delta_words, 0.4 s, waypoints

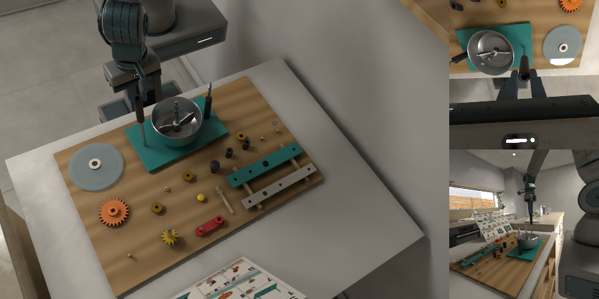R -132 700 526, 0 100 0, -84 0 -55, 19. Base. Camera 954, 9 87 49, 99 -11 0

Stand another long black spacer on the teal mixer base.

R down 74 near 1 close 19 B500500500
